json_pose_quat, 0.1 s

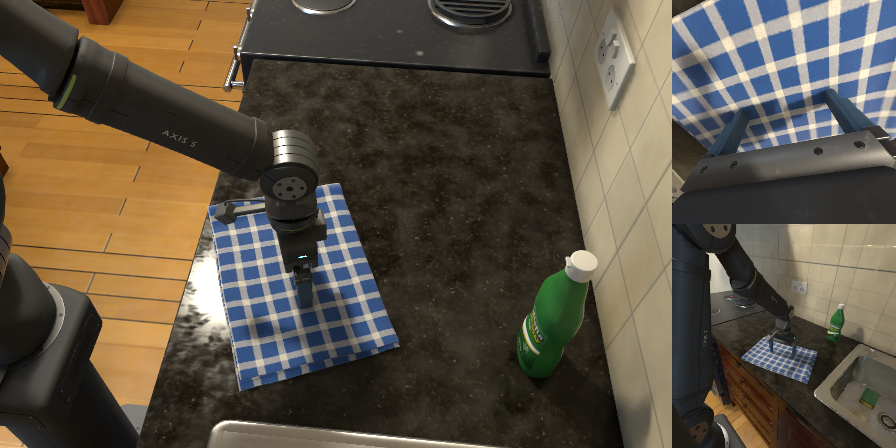R 120 -446 16, 1 -1 -100, 94 33 0, 110. Camera -415 -554 790, 63 6 -77, 10 -100 1
{"arm": {"position": [0.120, -0.446, 0.016], "rotation": [0.005, 0.578, 0.816, -0.002], "gripper": 0.110}}

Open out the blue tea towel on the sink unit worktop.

{"arm": {"position": [0.093, -0.419, 0.014], "rotation": [-0.001, 0.666, 0.746, -0.002]}}
